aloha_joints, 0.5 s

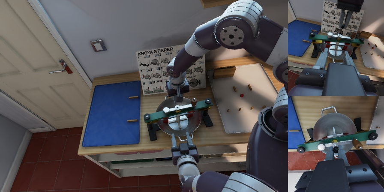R joints 19 22 35 92 -1 31 46, 421 -317 235, -1 0 -100, -90 -43 1, 17. L joints -26 12 84 71 -50 -58 11, 381 -130 228, 29 -87 -40, -95 -32 0, 51. Torso joints 906. Base. Camera 339 147 937, 29 -52 -80, -95 -26 -18
[-0.457, 0.212, 1.458, 1.242, -0.878, -1.006, 0.190, 0.54, 0.338, 0.391, 0.602, 1.606, -0.012, 0.545, 0.802, 0.18, 0.906, 0.000, 0.000, 0.000]

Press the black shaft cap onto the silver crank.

[-0.457, 0.213, 1.458, 1.242, -0.880, -1.007, 0.190, 0.54, 0.311, 0.434, 0.631, 1.593, -0.005, 0.477, 0.807, 0.00, 0.906, 0.000, 0.000, 0.000]
